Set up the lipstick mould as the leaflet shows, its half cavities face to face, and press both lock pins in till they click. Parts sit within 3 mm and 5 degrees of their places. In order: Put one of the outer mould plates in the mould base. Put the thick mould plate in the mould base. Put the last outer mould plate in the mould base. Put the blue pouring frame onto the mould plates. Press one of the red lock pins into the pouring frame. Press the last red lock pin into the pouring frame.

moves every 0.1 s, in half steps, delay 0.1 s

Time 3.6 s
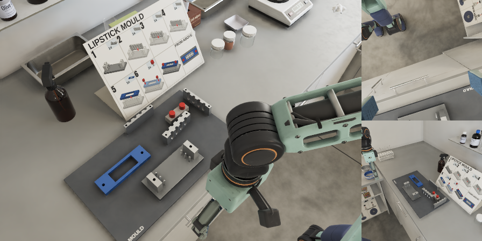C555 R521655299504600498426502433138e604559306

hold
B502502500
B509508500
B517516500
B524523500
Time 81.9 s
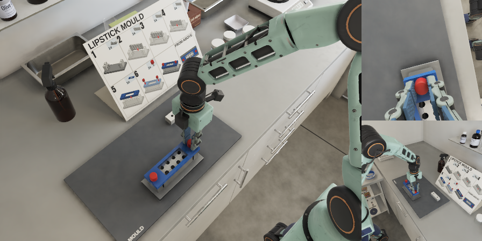C555 R506697370502600504572502431020e570574349

R500496500
R498494500
hold
hold
R500494500500500502524
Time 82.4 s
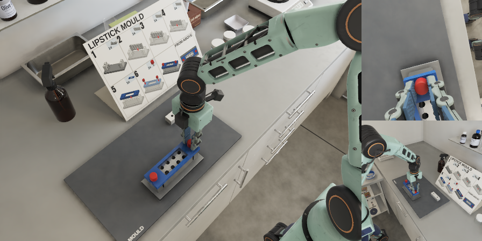C555 R506697370502600504572502431020e570574349

hold
R500496500
hold
hold
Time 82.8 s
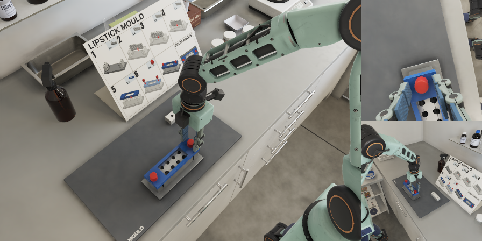C555 R506696370501600504572502431045e571573349

hold
hold
hold
R500488500500500500540
R500472502500500500540
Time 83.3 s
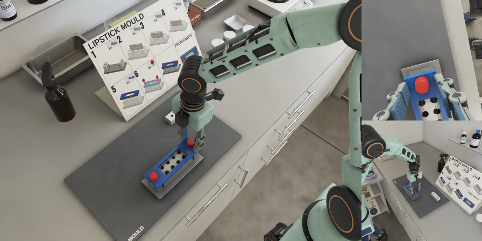C555 R506694370501600504572502431050e571573348

R500456500500500500540
R500446498500500500540
R503432497500500498540
R505426495500500498527
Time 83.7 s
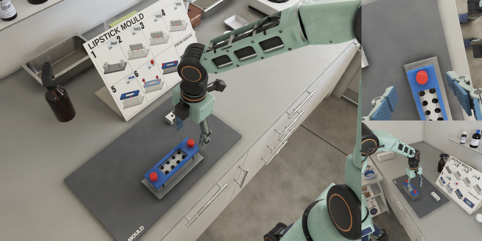C555 R506683370501600504572502431097e574568342

R508426492e525476460
R511428486
R511432486
R509440488
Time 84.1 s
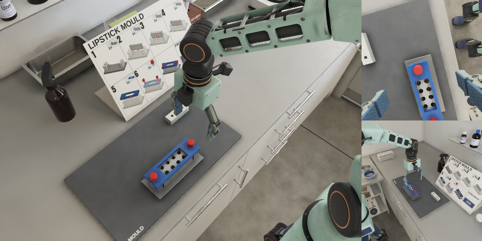C555 R509665367501600505572503431109e579563331

R506454491
R505468495
R504484499
R502496500
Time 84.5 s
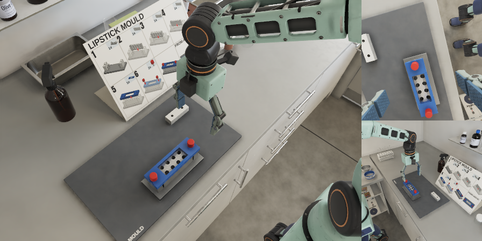C555 R510659366501600505572502431109e580561326

hold
hold
hold
hold
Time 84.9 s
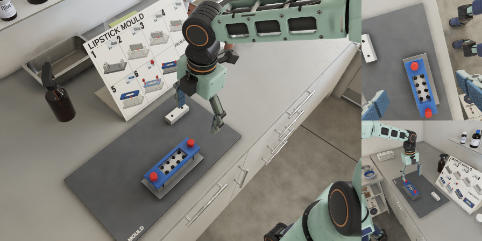C555 R510659366501600504572502431109e580561326

hold
hold
hold
hold
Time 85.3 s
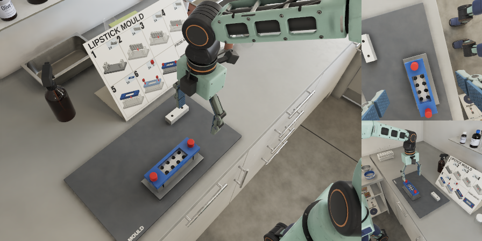C555 R510659366501600504572502431109e580561326

hold
hold
hold
hold
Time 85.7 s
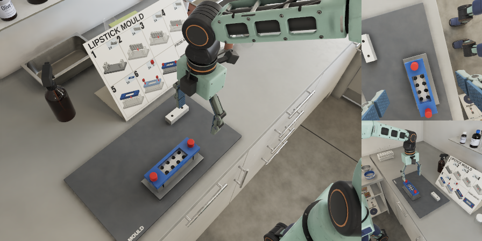C555 R510659366501600504572502431109e580561326

done
